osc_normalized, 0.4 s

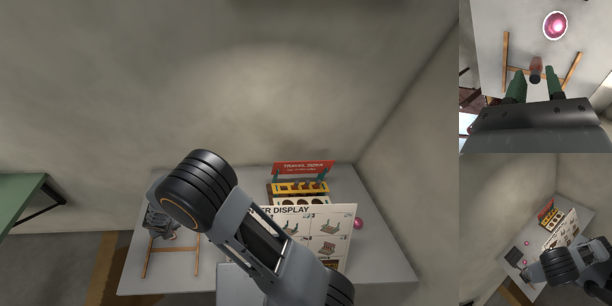R 326 382 889, 22 10 -97, 41 -91 0, 36. Base. Camera 20 164 1619, 68 -2 -73, -3 -100 0

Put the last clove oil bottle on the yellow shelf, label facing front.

[0.002, 0.001, -0.041, 0.000, 0.000, 0.000, 1.00, 0.000, 0.000, 0.000]
